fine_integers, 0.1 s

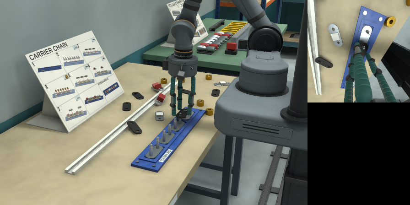R 348 -104 906, 1 1 -100, -51 -86 -1, 48. Base. Camera -92 1107 1471, 38 -84 -39, -91 -41 0
34791,-10354,90580,-30217,8254,-111,4840,0,0,0

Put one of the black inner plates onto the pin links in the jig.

34785,-10344,89255,-30220,8252,-117,3961,0,0,0
